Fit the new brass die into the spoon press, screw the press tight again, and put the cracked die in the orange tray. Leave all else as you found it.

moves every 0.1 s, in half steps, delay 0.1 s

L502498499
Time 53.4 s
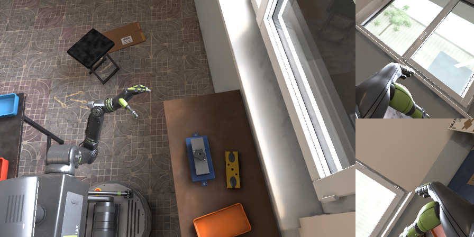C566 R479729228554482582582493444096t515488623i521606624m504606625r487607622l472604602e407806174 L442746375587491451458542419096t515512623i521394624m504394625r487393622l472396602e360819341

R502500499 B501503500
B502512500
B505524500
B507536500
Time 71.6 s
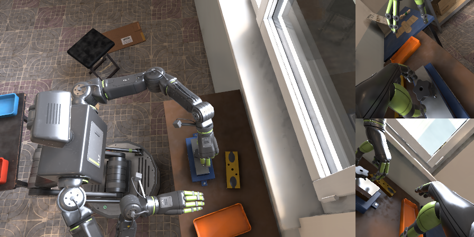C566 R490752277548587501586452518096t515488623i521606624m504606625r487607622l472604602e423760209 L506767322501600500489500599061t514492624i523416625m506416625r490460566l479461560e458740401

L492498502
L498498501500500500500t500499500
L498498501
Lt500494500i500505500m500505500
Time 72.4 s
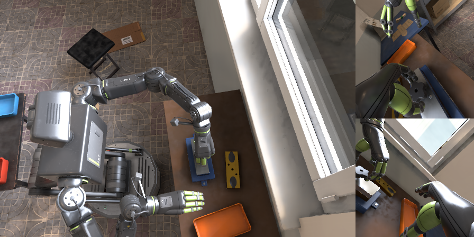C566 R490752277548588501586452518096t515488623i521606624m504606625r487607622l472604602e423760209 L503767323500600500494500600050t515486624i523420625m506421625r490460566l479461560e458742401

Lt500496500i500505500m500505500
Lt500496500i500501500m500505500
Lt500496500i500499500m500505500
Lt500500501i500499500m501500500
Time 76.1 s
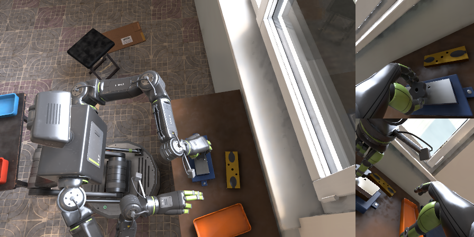C566 R490752277548588501586452518095t515491624i523600625m506603625r490540567l479539560e423760209 L503765323500600500412500452035t516478624i524425626m506431625r490457556l478458551e457722384

Rt500504500m500495500 L475468548504526484500t501479495i498514497m501508497
Rt500504500m500495500 L466490572507536480500
Rt500506500i500497500m500498500r500500499l500500499 L463506578506540478500
Rt500501500i500499500m500499500l501500500 L462514576507542477500t502475493i497515496m500509496
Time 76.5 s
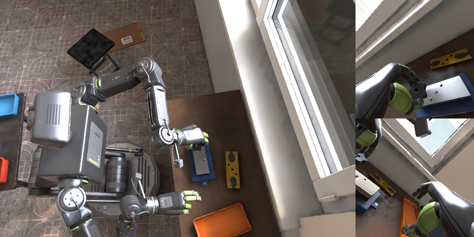C566 R490752276548587501586452518073t515502624i524590625m506591625r490540566l479539560e423760210 L499758332511599502406511467035t515479624i525426626m506431625r490457556l478458551e454716399

Rt499500500m500499500r499500500 L461516575507540477500t502472492i497517496m500511496
R503500517500500504500t500499500i500501500r500500501 L461516575507540477500t503469490i497518496m500512496
R512504544500502516500 L461518575507542477500
R524508574499502526500 L463518575507540480500
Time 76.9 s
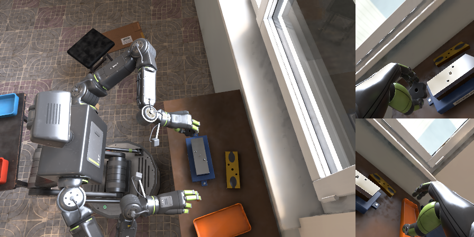C566 R490752278547588501587453518069t515505624i524588625m506590625r490540566l479539560e425760211 L492761348530595500405530498035t515478624i525426625m506431625r490457556l478458551e445721425

R530512596501502532500 L463518575507538480500
R530512605500502535500 L468512563505532481500
R530512608499502538500e581458601 L475508548503526486500
R529518604500502535500e562448591 L484504528502516492500t503475493i496517496m500511496
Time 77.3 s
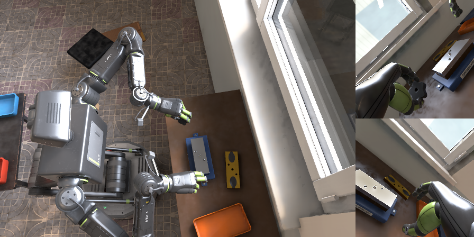C566 R496755297525597500595475517069t515505624i524589625m506589625r490540567l479539560e446759231 L485765364545589494414545526034t515478624i525426626m506431625r490457556l478458551e427731449

R529524595501504530500e544456578 L493500511t502480495i496514497m501508497
R526532578502502522500e531478568
R518534557502502511500e518500550
R509526534502500503500e508506525 Lm501507498
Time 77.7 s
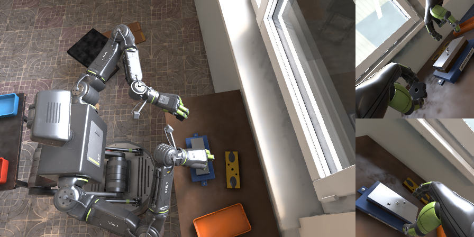C566 R501761318502600499599498515069t515505624i524589625m506589625r490540567l479539560e457750249 L484765368548588492418548532035t515479624i524425626m506431625r490457556l478458551e419734454

R502510511e502504508
L498498497
hold
R499498498
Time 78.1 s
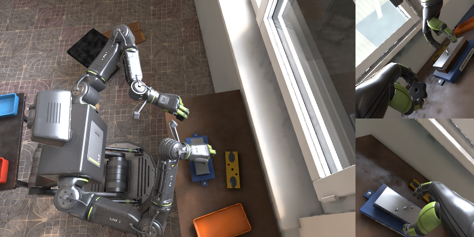C566 R502764323500600500599500515069t515505624i524589625m506589625r490540567l479539560e458751253 L484765368548588492418548532035t515479624i524425626m506431625r490457556l478458551e420734454

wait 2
R498498497 L498498497
hold
L498498497
hold
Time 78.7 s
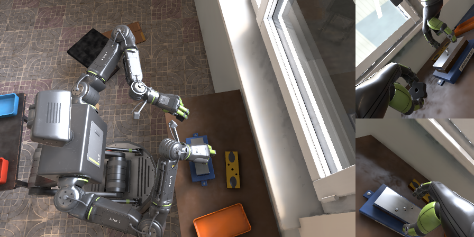C566 R502764323500600500599500515069t515505624i524589625m506589625r490540567l479539560e458751252 L484765367547588492418547532035t515479624i524425626m506431625r490457556l478458551e420734454

hold
R503518505t500501500i500499500
R506540510500498500500t500506500i500496500m500497500r500500499l500500499
R504548507t500502500i500498500l499500500
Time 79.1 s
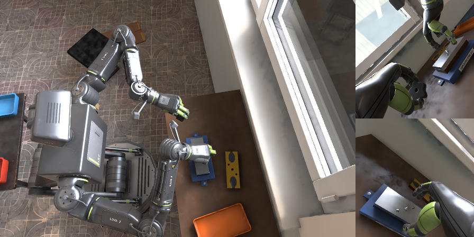C566 R503767324500600500599500515068t515505624i524588625m506589625r490540567l479539560e458752253 L484765367547588492418547532035t515479624i524425626m506431625r490457556l478458551e420734454

R498540501t500507500i500496500m500496500l500500499
R496522498t500499500i499500500m500499500l500500501
R499508498i500501500
hold
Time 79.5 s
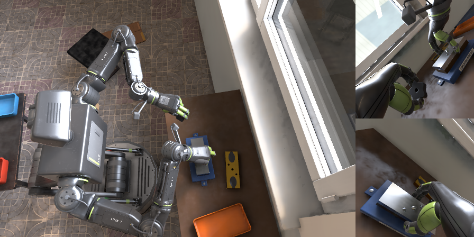C566 R503775324500600500599500516061t515509625i523585625m506586625r490540566l479539560e457757252 L484766367547588492418547532035t515479624i524425626m506431625r490457556l478458551e420734454

hold
R497496499t500505500i500495500m500495500
R496494500t500505500
R496494500i500495500m500495500l500500499
Rt500504500i500495500m500495500
